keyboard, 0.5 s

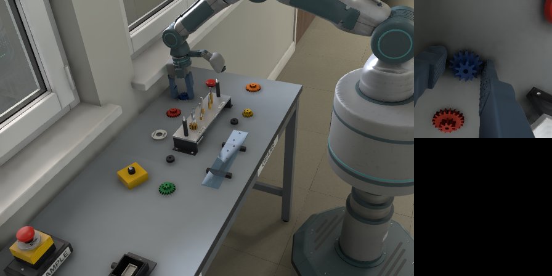R -132 845 1363, 10 100 -1, 96 -10 -25, 49. Base. Camera 858, -5 61 79, 100 8 0

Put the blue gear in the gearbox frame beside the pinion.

> a1 x12
